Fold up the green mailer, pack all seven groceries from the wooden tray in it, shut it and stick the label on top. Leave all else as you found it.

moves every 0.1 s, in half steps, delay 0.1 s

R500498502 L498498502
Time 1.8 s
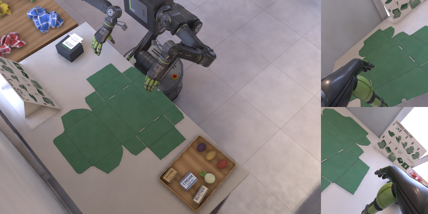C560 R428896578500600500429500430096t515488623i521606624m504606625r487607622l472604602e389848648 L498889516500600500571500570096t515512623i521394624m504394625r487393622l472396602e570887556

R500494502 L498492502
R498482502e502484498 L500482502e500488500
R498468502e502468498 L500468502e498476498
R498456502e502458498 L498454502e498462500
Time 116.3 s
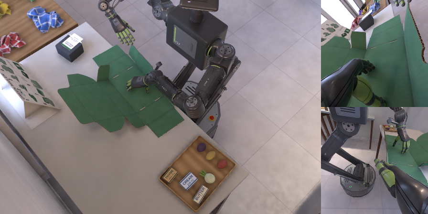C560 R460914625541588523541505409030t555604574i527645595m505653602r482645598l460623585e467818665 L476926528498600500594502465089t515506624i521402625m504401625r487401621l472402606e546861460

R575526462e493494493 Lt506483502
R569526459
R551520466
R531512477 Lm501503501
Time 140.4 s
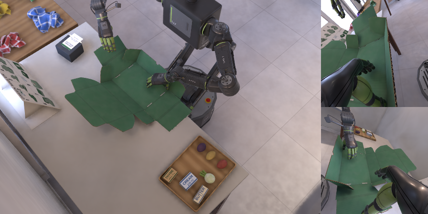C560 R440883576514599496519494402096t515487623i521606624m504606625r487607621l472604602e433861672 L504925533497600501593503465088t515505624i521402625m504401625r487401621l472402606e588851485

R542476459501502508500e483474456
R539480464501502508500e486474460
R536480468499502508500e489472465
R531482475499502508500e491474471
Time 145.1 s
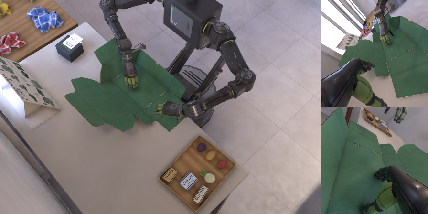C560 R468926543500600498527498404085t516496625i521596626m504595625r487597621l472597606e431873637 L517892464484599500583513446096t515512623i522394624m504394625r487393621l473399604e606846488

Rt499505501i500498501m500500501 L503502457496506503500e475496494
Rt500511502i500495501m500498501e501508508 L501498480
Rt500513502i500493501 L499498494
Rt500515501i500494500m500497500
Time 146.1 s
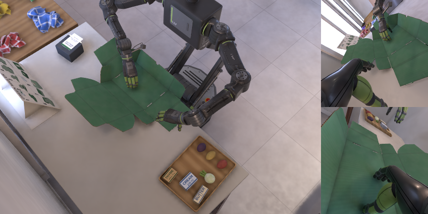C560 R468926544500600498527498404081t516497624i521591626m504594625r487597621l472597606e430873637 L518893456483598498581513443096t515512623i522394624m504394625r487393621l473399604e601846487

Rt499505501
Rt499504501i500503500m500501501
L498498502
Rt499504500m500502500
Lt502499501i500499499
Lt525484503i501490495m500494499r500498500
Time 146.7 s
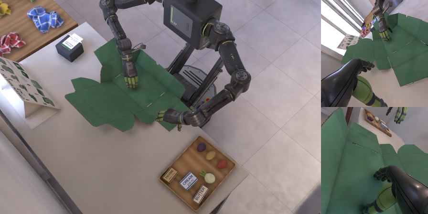C560 R468926544500600498527498404083t516496624i521594626m504593625r487597621l472597606e430873637 L518893456483598498581513443096t515512623i522394624m504394625r487393621l473398604e601846487

Lt553454493i502479489m500480496r499489496l497494497
Lt558425474i504471482m500463486r498480492l494491494
Lt530410456i504475481m500466484r496469481l491485489
Lt491423456m500474482r496477485l490483484
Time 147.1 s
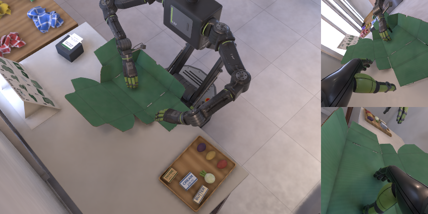C560 R468926544500600498527498404083t516496624i521594626m504594624r487597621l472597606e430873637 L518893456483598498581513443084t565473618i523375614m504374621r487383618l470395602e601846487

Lt477453472m500487488r497486489
Lt480481490i501494494r499493493
Lt491495498r500496495
L494506499500502500500r500497496l499497496
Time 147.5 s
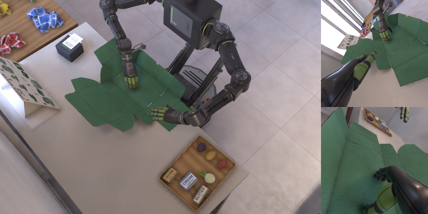C560 R468926544500600498527498404083t516496624i521594626m504594624r487597621l472597606e430873637 L518893456483598498581513443029t559397574i526359600m504348603r483359602l461380589e601846487

Ri500501500 L489522492498504502500l499498497
Rt500503501 L483540482497504505500
L478552473495506507500r500499499
L473560468493506507500
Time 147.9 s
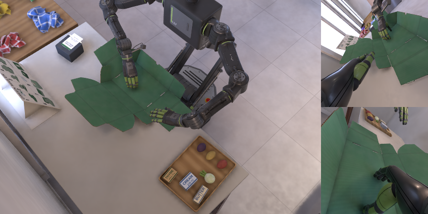C560 R468926544500600498527498404083t516496624i521595626m504594624r487597621l472597606e430873637 L516898454481598498579514441029t555396574i527356597m504347602r483356598l461379588e598848486

L469566470493506509500
L469568470493506509500
L469566470493508509500
L470568476493506507500
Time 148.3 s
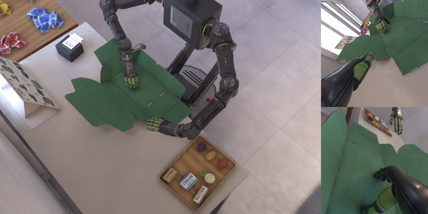C560 R468926544500600498527498404084t516495624i521595626m504593624r487597621l472597606e430873637 L510912447474596495575517436029t555396574i527356597m504347602r483355597l460380589e587856485

L474570488495504505500
L481560497496502503500
L490532502
hold
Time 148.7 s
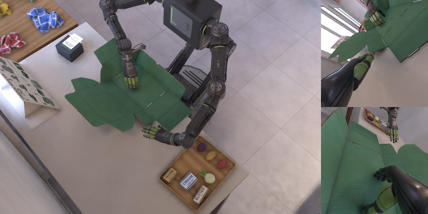C560 R468926544500600498527498404084t516495624i521595626m504593624r487597621l472597606e430873637 L505926443470595493572518433029t555396574i527356597m504347602r483355597l460380589e574866487

hold
hold
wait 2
L498496502
hold
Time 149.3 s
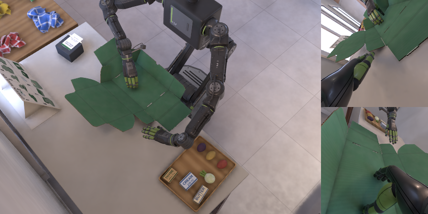C560 R468926544500600498527498404084t516495624i521595626m504593624r487597621l472597606e430873637 L505927443470595492572517433029t555396574i527356597m504347602r483355597l460380588e574866487

hold
hold
L484526515
L472548529
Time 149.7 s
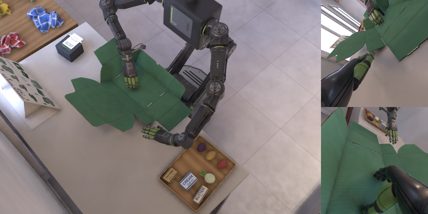C560 R468926544500600498527498404084t516495624i521595626m504593624r487597621l472597606e430873637 L504927443470595492572517433029t555396574i527356597m504347602r483355597l460379588e574866487

L467538534
L472514531
L488502526
L505496521504498497500
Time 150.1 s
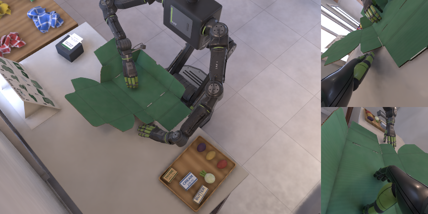C560 R468926544500600498527498404084t516495624i521595626m504593624r487597621l472597606e430873637 L498935450470595492572517433029t555396574i527356597m504347602r483355597l460379588e573870488

L513484518509496495500
L515474518513492490500
L518472526516490487500i500503502
L519474533520490487500
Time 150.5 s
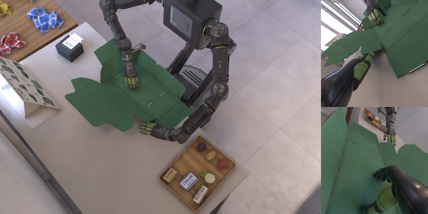C560 R468926544500600498527498404084t516495624i521595626m504593624r487597621l472597606e430873637 L502931454476597498576518438029t555396574i527357597m504347602r483355597l460379588e579867487

L525476543522490484500i500501500
L528476548522488484500i500497496
L523474545517492491500i501496495
L516474538510496498500i501496496l500498497
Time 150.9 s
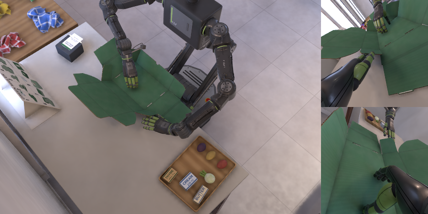C560 R468926543500600498527498404084t516495624i521595626m504593624r487597621l472597606e430873637 L508926464485598511583518447028t555396574i526358598m504347602r483355597l460379588e588864486

L511478531506498501500
L505480530504498501500i501498498
L499480533503500504500i501499499
L495482533501500506500
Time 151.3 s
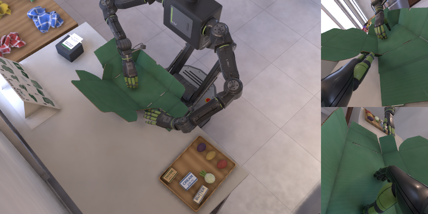C560 R468926543500600498527498404084t516495624i521595626m504593624r487597621l472597606e430873637 L510922470484598515584521450029t555396574i526356596m504347602r483355597l461379588e595861487

L491484536499500508500
L487488536497500509500
L484490539497500507500
L482492539499500506500
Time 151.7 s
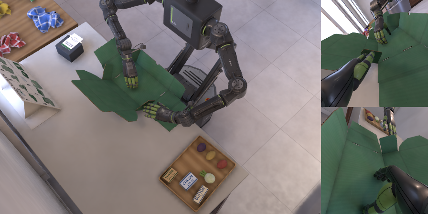C560 R468926544500600498527498404084t516495624i521595626m504593624r487597621l472597606e430873637 L508919478479597513583525450030t555396574i526356596m504347602r483355597l461379588e600861487

L480494538499500504500i501500500m501499499
L479498532499500504500i500501501m502499498
L476502528499500504500e494498499
L477504524m502499498e490498498
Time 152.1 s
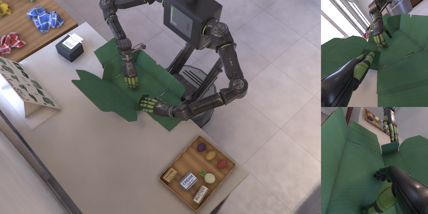C560 R468926544500600498527498404084t516495624i521595626m504594624r487597621l472597606e430873637 L503918485476596512582527450029t555396574i527356596m504347603r483355597l461379588e601861488

L477506522500500502500e488502498
L480508517500500502500m501498499
L487504510m501498499
Lm500500501
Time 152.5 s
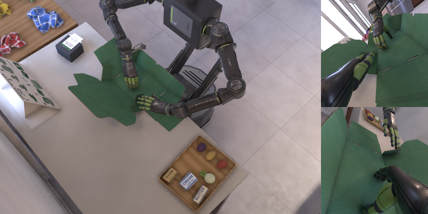C560 R468926544500600499527499404084t516495624i521596626m504594624r487597621l472597606e431872637 L499920489474596513582529450030t555396574i527356597m505345600r483355597l461379588e599861487

Lm500499499
Lm500500499
Lm500501500
Lm500500499
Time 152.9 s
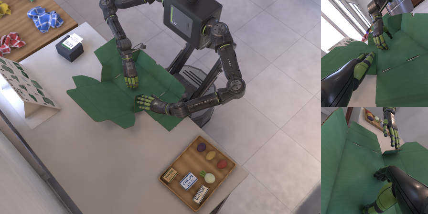C560 R468926544500600499527499404084t516495624i521596626m504594624r487597621l472597606e431872637 L499920489474596512582529450030t555396574i527356597m505345600r483355597l461379588e599861487

L498502500m500502502
hold
hold
Lm500502503
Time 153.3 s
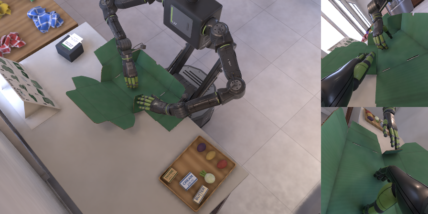C560 R468926544500600499527499404084t516495624i521596626m504594624r487597621l472597606e431872637 L499920489474596512582529450030t555396574i527356597m505346601r483355597l461379588e599861487

hold
hold
L512500486
L528498471
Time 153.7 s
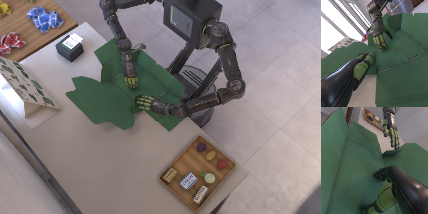C560 R468926544500600498527499404084t516495624i521596626m504594624r487597621l472597606e431872637 L499920489474596512582529450029t555396574i527356596m505347603r483355597l461379588e599861487

L535498464m499500500
L539496466
L555492465501500496500
L570486467504500489500m500499499
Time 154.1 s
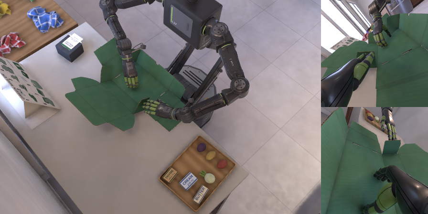C560 R468926544500600499527499404084t516495624i521595626m504594624r487597621l472597606e431872637 L508920481474596512582529450029t555396574i527356596m504348603r483355597l461379587e603861488

L578484484509502482500l499498497e536476509
L581484502513504478500
L581484514514504474500
L580484520514504474500
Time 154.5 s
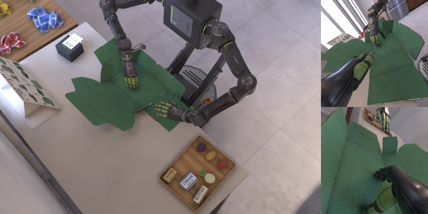C560 R468926544500600498527499404084t516495624i521596626m504594624r487597621l472597606e431872637 L526917479487597520584522450030t555396574i527356596m504347602r483355597l460379588e611857491

L579484526514504474500
L578486530514502474500
L575488537512502476500
L572492546511502478500
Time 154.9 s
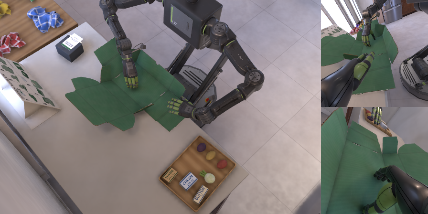C560 R468926544500600498527499404084t516495624i521596626m504594624r487597621l472597606e431872637 L544914485505595530586511451030t555396574i527356596m504347602r483355597l460379588e620854494

L567498554509502480500
L564502561507502483500
L561504565506500485500
L557506568506500485500
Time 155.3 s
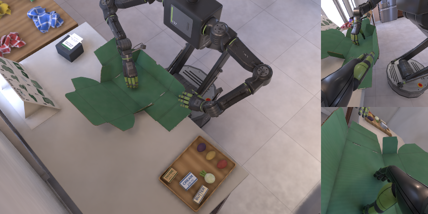C560 R468926544500600498527499404084t516495624i521596626m504594624r487597621l472597606e431872637 L560913498518592535586502450030t555396574i527356596m504347602r483355597l460379588e630852501

L549508569504500487500
L540514573504500487500e535494533
L518522578505500491500e522500523
L495530582503500493500m500500499
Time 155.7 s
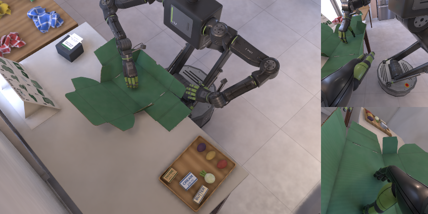C560 R468926544500600498527499404084t515496624i521596626m504594624r487597621l472597606e431872637 L571916513527589538586495450030t555396574i527356596m504346602r483355597l460379587e640849509

L474534581
L463534575m501500500
L468526558
L478516538
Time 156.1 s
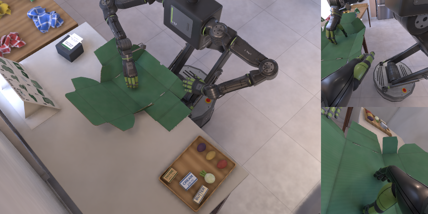C560 R468926544500600499527499404084t515496624i521596626m504594624r487597621l472597606e430873637 L566923530529588539586494450030t556396574i527356596m504346601r482355597l460379587e639851508

L482504513
L482492491500502500500
L477478469
L471470454502502500500m498500499
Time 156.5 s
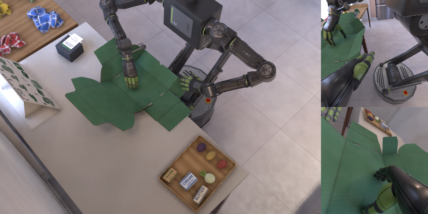C560 R468926544500600498527499404084t515496624i521596626m504594624r487597621l472597606e430873637 L563923531529588539586494449029t556396574i527356596m507347603r483355598l460379587e636852505

L461468443504500497500m496498498e468502475
L454470436503500495500m494497497e458502466
L453478432503500495500m492497498e452504465
L460488435503498495500m490498498
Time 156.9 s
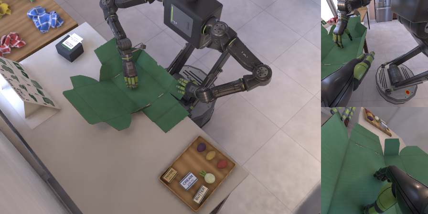C560 R468926544500600498527498404084t514496624i521596626m503595625r487597621l472597606e431872637 L555916520529587540585496447030t556396574i527356596m515347601r483354597l460378587e630853501

L475496457501496494500m486499500
L489502481m485501501r500502502
L497502494m489501501
Lm489502500l500498497
